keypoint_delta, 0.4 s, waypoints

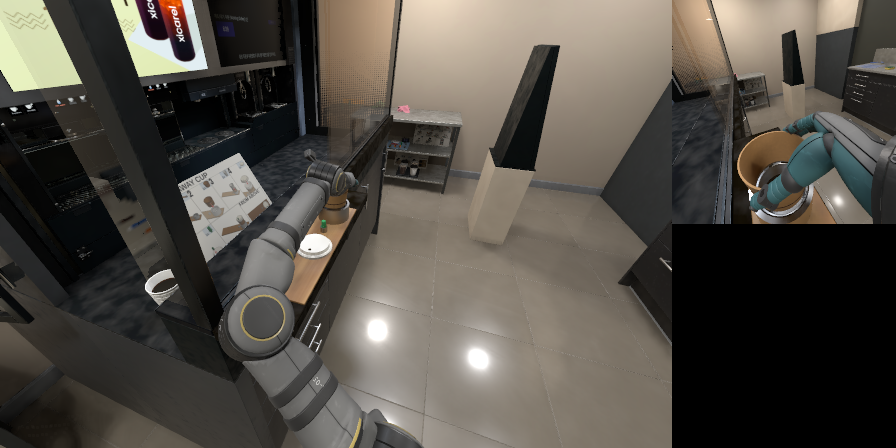R -2 349 698, -36 64 67, 88 0 47, 81, tips 12 -12 102, 18 87 105, 3 82 105. Base. Camera 652, 0 56 83, 100 0 0

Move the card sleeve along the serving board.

R501511501509499505490500495t500500500i500500500m500499500 B500500500
